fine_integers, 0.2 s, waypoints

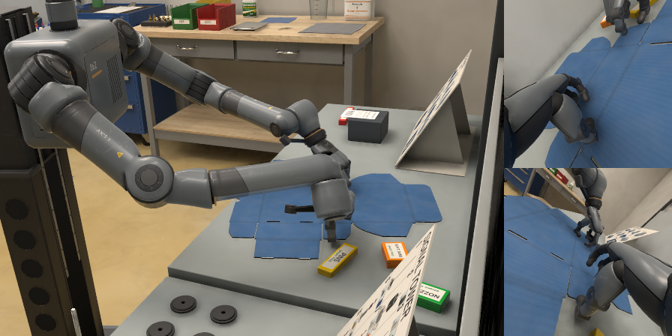R 661 -95 821, 6 33 -94, 18 93 33, 40, tips 17 7 115, 27 82 115, 6 44 75, -13 40 67. L 659 120 802, 1 -1 -100, -86 51 -1, 19, tips 17 -22 107, 26 -71 109, 6 -44 75, -13 -40 66. Base. Camera 620 -1231 1477, -12 91 -41, 99 11 -5
66111,-9515,82138,2871,30524,5258,3985,1666,661,11510,2706,8229,11506,560,4365,7504,-1310,4030,6709,65902,12036,80181,-15553,27272,-126,1944,1687,-2150,10744,2615,-7073,10881,560,-4417,7519,-1311,-4018,6636,0,0,0

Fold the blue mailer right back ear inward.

66340,-8740,83968,2844,30445,5377,2533,1769,1214,11342,2661,8251,11507,560,4309,7466,-1307,4096,6695,65769,12225,78879,-15626,27297,6,2300,1787,-2050,10944,2709,-7516,11110,560,-4420,7529,-1309,-4012,6607,3,0,3
